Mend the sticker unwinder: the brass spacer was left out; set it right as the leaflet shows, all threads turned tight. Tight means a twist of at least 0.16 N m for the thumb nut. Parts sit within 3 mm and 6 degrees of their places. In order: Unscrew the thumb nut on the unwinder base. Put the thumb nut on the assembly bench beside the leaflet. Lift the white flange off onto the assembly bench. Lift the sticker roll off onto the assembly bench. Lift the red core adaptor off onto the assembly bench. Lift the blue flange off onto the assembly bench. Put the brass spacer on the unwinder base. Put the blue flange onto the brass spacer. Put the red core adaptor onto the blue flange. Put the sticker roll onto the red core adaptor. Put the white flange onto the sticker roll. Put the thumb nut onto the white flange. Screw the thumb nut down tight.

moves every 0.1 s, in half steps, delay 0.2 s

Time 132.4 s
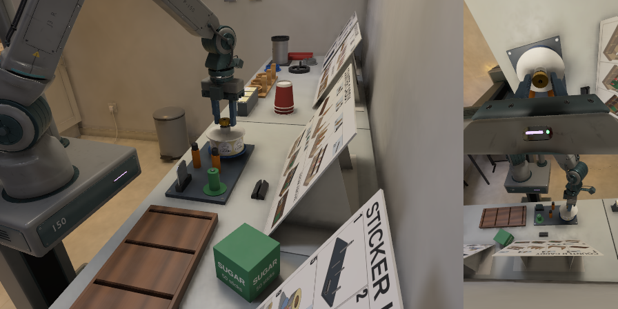C529 R490592465500600500599500486041e436481421

R500498500501370498500
R500500497501372498500
R498500499501372498500
R500500500500372500500e528520459
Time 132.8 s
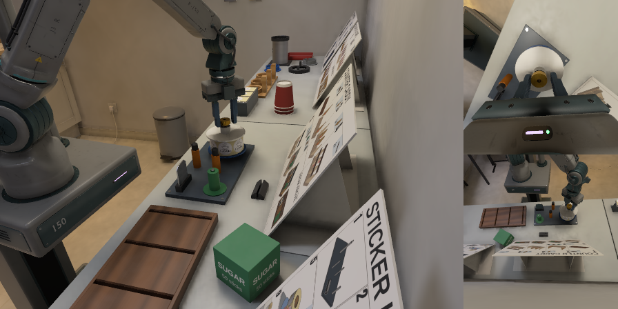C529 R490592465500600500580500560041e440483414

R500500500500370500500
R500500500501372498500
R497500500503372500500
R498500499501372498500e528530459
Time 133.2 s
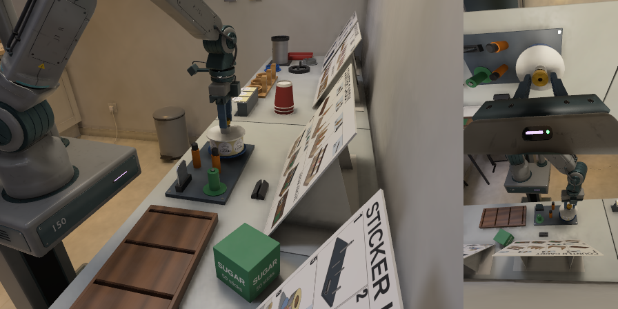C529 R490592464500600500504500600041e445487406

R501500498501370498500
R500500500501370498500
R500500500501372498500e529538464
R500500500501372498500
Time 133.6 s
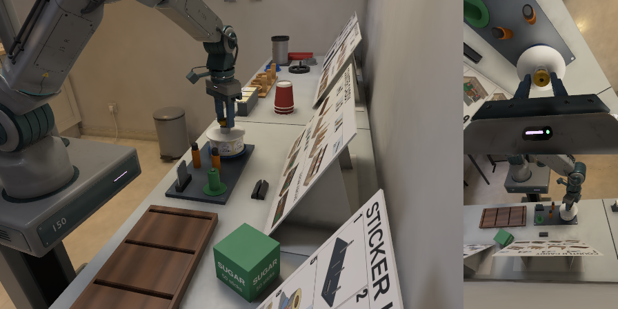C529 R490592464500600500425500566041e450493398

R500500500501372498500
R498498499501372498500e527544468
R500500500501372498500
R501500498501370498500
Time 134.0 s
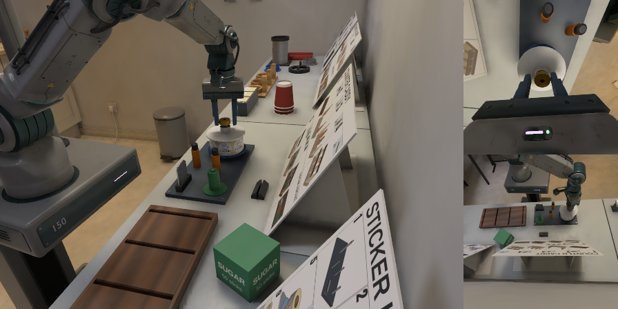C529 R490592465500600500401500483041e455501391

R500500500501370498500e525546474
R497500500501372498500
R500502500501374498500
R500500500501406498500e515534486
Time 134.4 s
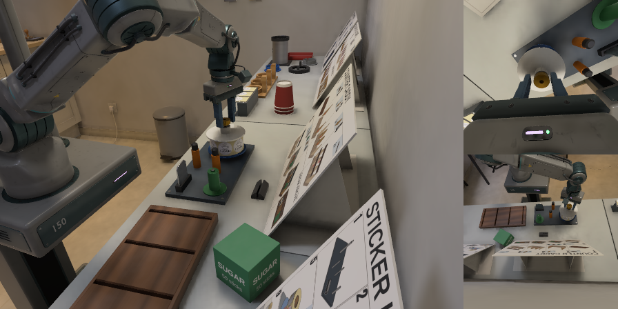C529 R490592465500600500451500413041e460511385

R500500500501454498500
hold
hold
hold
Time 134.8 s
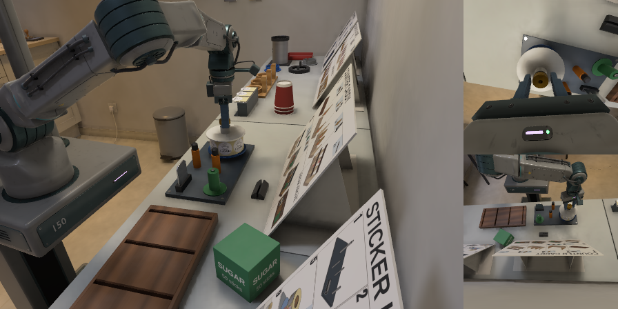C529 R490592464500600500502500400041e462515383

R500500500500500500460
hold
hold
hold
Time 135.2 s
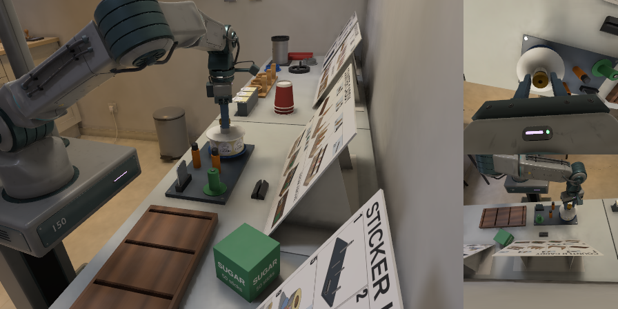C529 R490592465500600500502500400031e462515384

R500500497500514500500
R498500499499560502500
R500500500499602502500e485464516
R500500500499626502500
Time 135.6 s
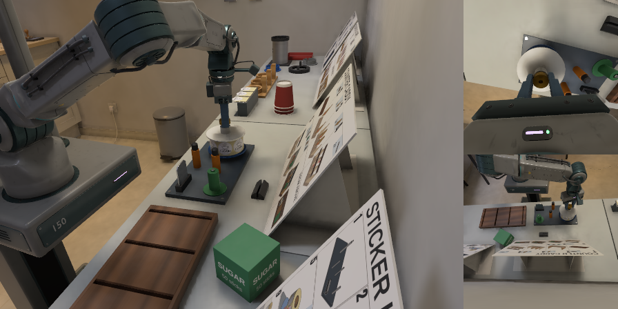C529 R490592465500600500487500401031e461513384

R500500500498628503500e479458522
R502500501498630503500
R502500501498630503500e477458530
R503500502497630500500
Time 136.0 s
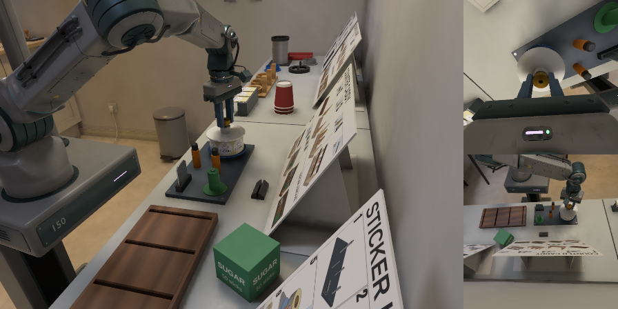C529 R490593464500600500422500437031e457505388

R503500502497628500500e475460534
R505500504499628502500
R505500504499630502500
R506500505499630502500e476466539
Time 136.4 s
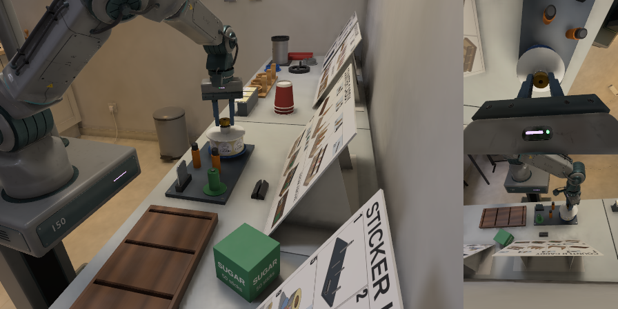C529 R489593464500600500402500521031e452496395

R508500503499630502500e477470538
R506500502500630500500e475472536
R506500502500630500500
R507500500500628500500
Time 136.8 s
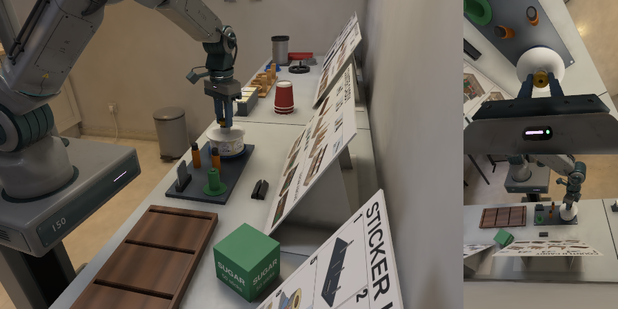C529 R489593464500600500455500589031e447489403

R507502500499628502500
R508502499499630502500e477482538
R508502499497630500500
R508502499497630500500
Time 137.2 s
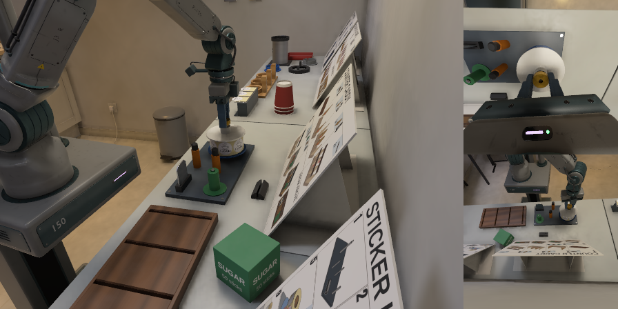C529 R489592465499600500550500586031e441485411

R507502498497630500500e481486536
R507502498497630500500
R507502498497628500500
R507502498497628500500
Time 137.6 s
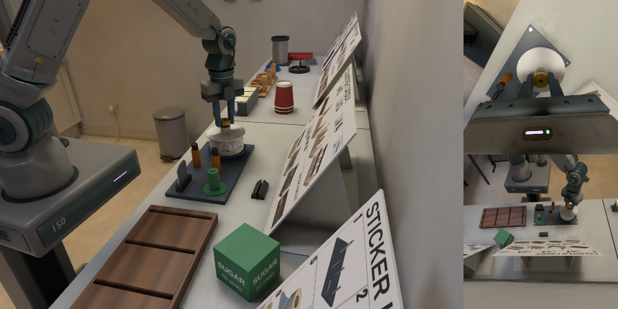C529 R489592465500600501599500515031e437482418

R507502498497614500500e486496529
R507502498497570500500
R506502499499528502500
hold
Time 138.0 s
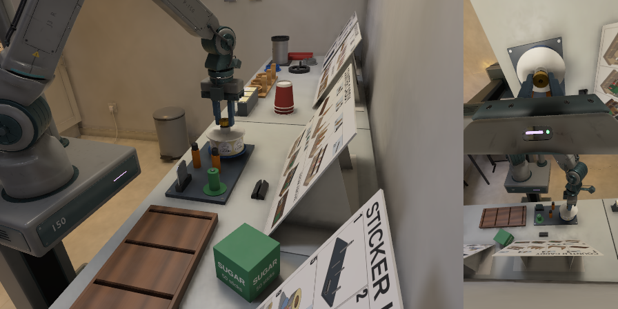C529 R489592465500600500585500447031e434480423

hold
R501500498500500500500
hold
hold
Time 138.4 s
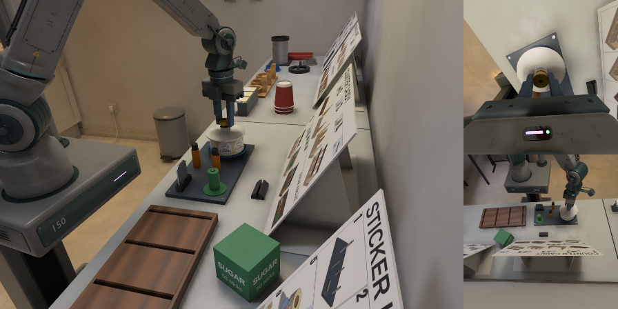C529 R489592465500600500582500442031e434480424

hold
R500500500500500500500
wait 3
R500500500500500500510
hold
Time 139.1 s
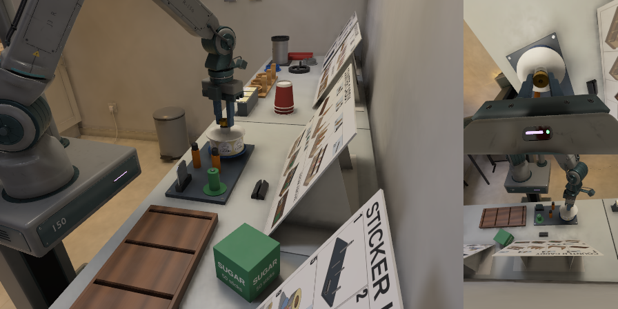C529 R489592465500600500581500442031e434480424

hold
hold
R500500500500496500500
R501500498500456500500
R504502498500410500500
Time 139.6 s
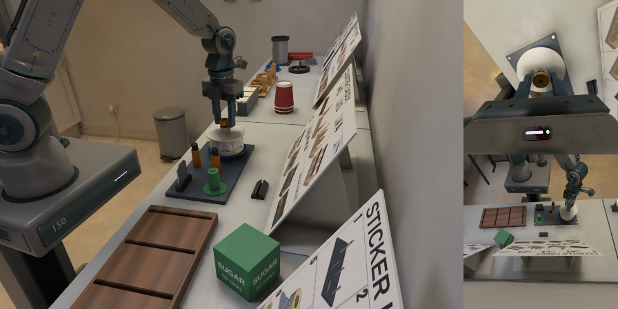C529 R489592465500600500582500442041e434480424

R504502498500380500500
R503500500501372498500
R500498500501370498500e523512460
R498498499501370498500
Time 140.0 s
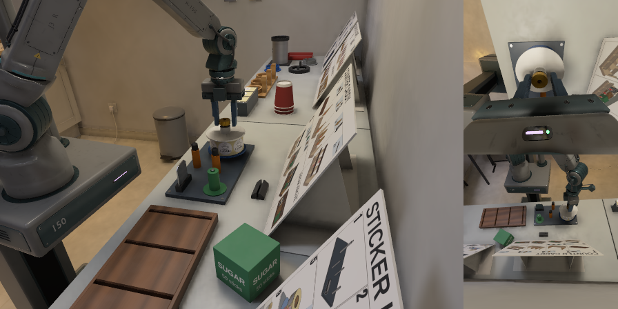C529 R490593465500600500600500499041e437482419

R501500498500372500500
R500500500500372500500
R500500500503372500500e527520460
R498500499503370500500
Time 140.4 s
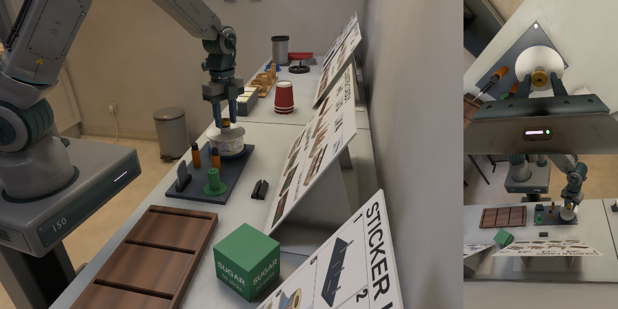C529 R490593465500600499554500584041e441485412

R498500499501372498500
R499500502501372498500e527528460
R500500500501372498500
R501500498501370498500
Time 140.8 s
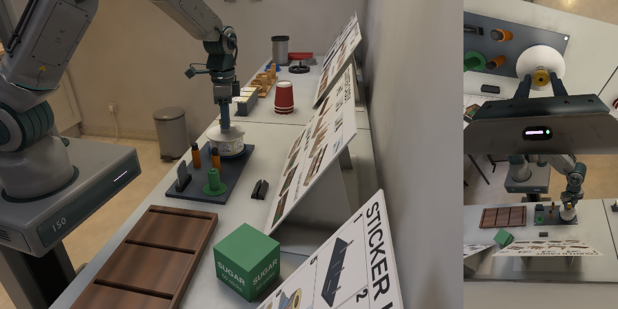C529 R490593465500600500480500598041e446489404

R498500499501370498500e529536462
R499500502501372498500
R500500497501372498500e530542463
R500500500501372498500
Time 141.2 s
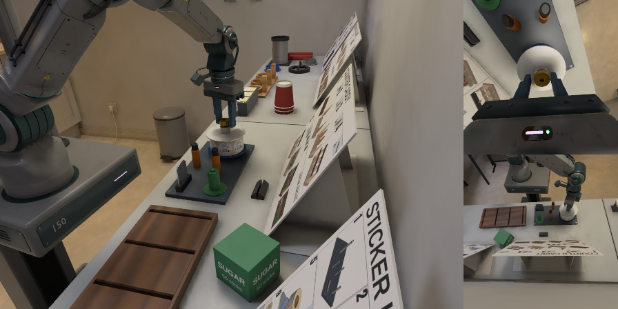C529 R490593465500600500411500545041e452496395

R498500499501372498500
R500500500501372498500e527546470
R500500500501370498500
R500500500501370498500
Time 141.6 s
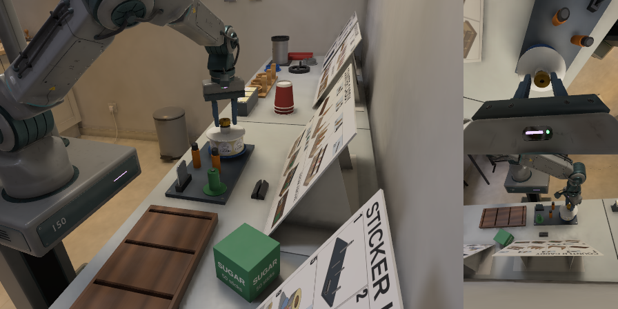C529 R490593464500600500408500460041e457504389

R498500499501372498500e521546478
R497500500501374498500
R501502498501412498500
R500500500501458498500
